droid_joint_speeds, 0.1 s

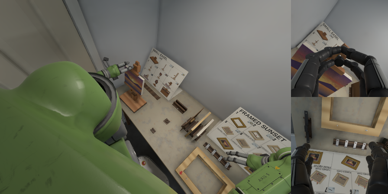R joints 17 -24 67 68 121 146 15, 436 -303 181, 0 0 -100, 0 100 0, 126, tips 18 -74 147, 18 74 147, -18 74 147, -18 -74 147. L joints 71 -28 69 68 105 -97 95, 444 515 372, 98 -9 -19, 6 -74 67, 0, tips 19 7 142, 18 -3 140, -18 -17 146, -18 17 146. Torso joints 837. Base. Head 42 55. Camera 86 48 853, 42 38 -82, 66 -75 0

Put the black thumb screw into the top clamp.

[0.00, 0.00, 0.00, 0.00, 0.00, 0.00, 0.00, 0.00, 0.000, 0.000, 0.000, 0.000, 0.000, 0.000, 0.000, 0.000, 0.000, 0.000, 0.000, 0.000, -0.01, -0.06, -0.02, 0.03, -0.01, 0.03, -0.05, 1.00, 0.000, 0.000, 0.000, 0.000, 0.000, 0.000, 0.000, 0.000, 0.000, 0.000, 0.000, 0.000, 0.000, 0.000, 0.000, 0.00, 0.00, 0.00]
